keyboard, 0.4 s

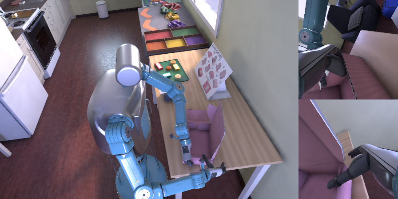R 277 1114 580, 13 46 88, 93 25 -27, 96, tips 33 -19 120, 21 104 125, 4 106 126. L 145 1142 601, 33 94 -2, 9 -1 100, 8, tips 14 -33 125, 21 -56 126, 4 -57 125. Base. Camera 1166, -6 70 71, 100 9 0

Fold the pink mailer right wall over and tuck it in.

R> x4 thumb -6 4 -1 L> a1 z18 thumb 1 12 0 index 0 -14 0 middle 0 -12 0
